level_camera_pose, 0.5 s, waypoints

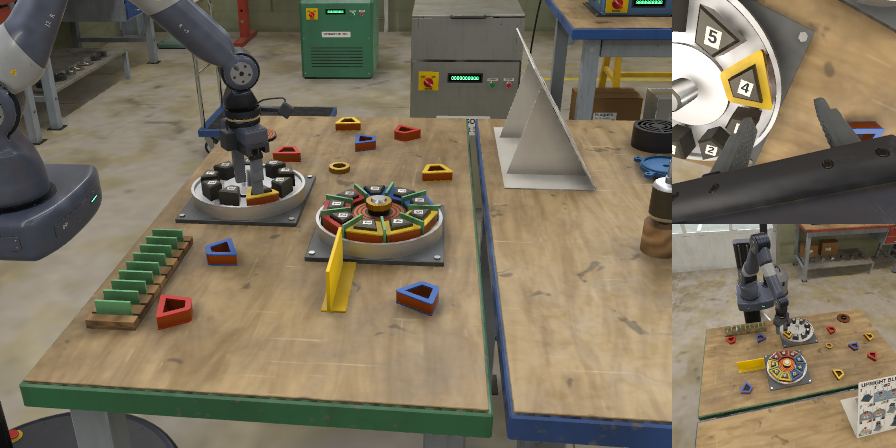R -185 548 1347, 1 100 0, 53 0 -85, 66. Base. Camera 641, -1 43 90, 100 3 0
R454637587501600500553500415066 B500500500

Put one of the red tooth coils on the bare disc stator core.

R442639541501600500592499461066
